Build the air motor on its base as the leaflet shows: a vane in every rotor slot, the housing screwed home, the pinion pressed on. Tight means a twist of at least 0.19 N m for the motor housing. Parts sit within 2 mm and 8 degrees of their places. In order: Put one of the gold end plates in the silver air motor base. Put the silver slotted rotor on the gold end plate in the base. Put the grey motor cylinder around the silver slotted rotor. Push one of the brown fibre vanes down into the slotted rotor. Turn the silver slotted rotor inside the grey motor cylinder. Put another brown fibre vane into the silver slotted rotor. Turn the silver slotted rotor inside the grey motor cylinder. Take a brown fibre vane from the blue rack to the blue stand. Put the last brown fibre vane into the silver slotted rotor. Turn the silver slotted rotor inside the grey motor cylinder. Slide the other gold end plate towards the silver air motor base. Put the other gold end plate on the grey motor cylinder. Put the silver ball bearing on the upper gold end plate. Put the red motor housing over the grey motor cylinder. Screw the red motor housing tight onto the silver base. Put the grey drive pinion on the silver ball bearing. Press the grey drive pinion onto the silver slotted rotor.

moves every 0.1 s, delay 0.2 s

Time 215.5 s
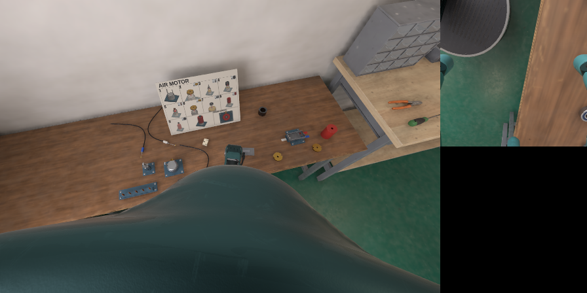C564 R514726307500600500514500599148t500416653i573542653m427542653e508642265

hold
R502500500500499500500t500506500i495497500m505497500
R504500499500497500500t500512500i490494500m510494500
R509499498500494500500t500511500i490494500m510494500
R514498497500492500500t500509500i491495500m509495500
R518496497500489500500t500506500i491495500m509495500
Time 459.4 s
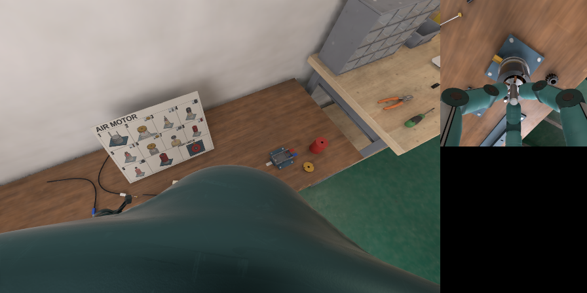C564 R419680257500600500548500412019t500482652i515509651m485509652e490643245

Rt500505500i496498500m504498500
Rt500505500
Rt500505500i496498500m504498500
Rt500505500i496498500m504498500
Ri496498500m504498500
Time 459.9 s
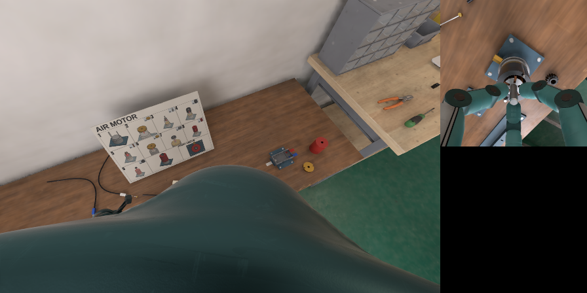C564 R419680257500600500548500412015t500485652i514508652m486508652e490643245

Rt500501499i498499499m502499499
Rt500505496i493496495m507496495
Rt500510494i487493492m513493492
Rt500512494i485492491m514492491
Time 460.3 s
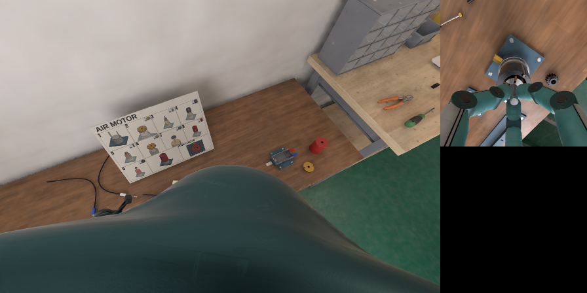C564 R419680257500600500548500412008t500488653i511506653m490506653e490643245

Rt500509495i489493493m511494493
Rt500508496m510494494
hold
hold
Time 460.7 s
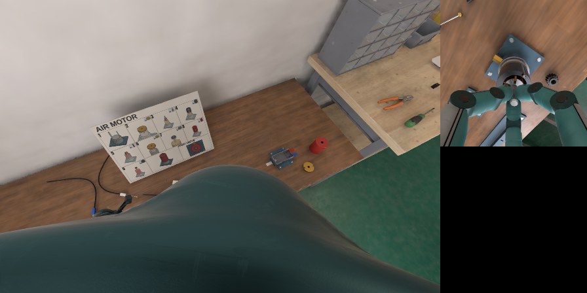C564 R419680256500600500548500412005t500490651i510506651m491505651e490643245

R500500500500501500500
R500500500500502500500
R500499500500503500500
R500499500500505500500
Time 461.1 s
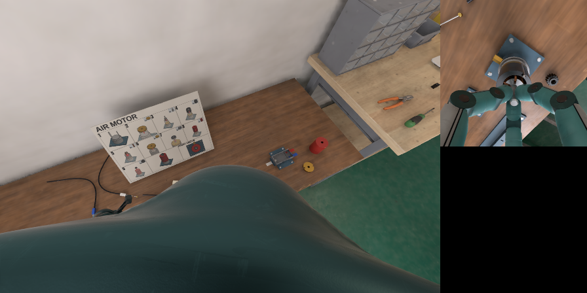C564 R419680257500600500548500412005t500490651i510506651m491505651e490643245

R500500500500506500500
R500500500500506500500
R500500500500506500500
R500500500500506500500
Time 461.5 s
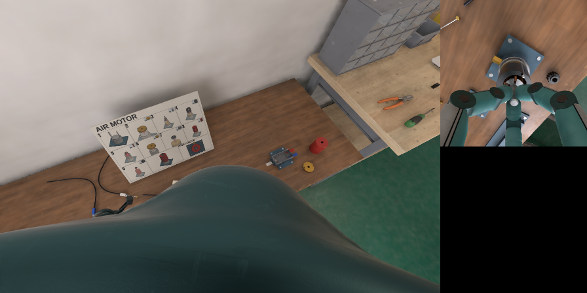C564 R419680257500600500542500409005t500490651i510506651m491505651e489643245

R500500500500506500500
R500500501500507500500
R500500501500507500500
R500500501500507500500
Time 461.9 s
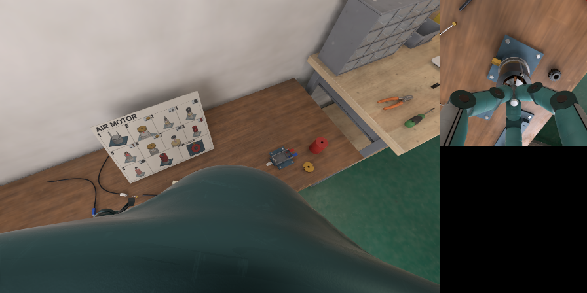C564 R419680257500600500534500406005t500490651i510506651m491505651e487642244

R500500500500507500500
R501500500500508500500
R500500500500508500500
R500500500500507500500
